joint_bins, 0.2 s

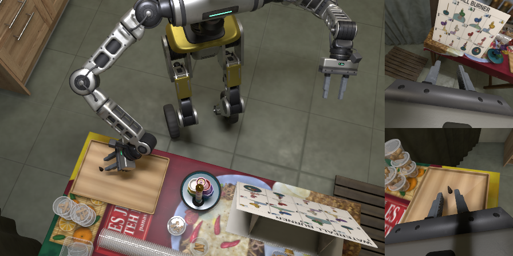R joints 46 60 -81 93 -150 100 138, 374 -489 782, -5 -77 -64, -100 7 0, 27. L joints -10 49 26 136 -117 74 4, 413 315 1008, 73 -27 -62, -34 -94 0, 40. Torso joints 413. Camera 821 -287 2070, -36 10 -93, 26 97 0

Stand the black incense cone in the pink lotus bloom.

125 128 127 120 126 119 127 64 128 128 128 128 128 128 128 93 128
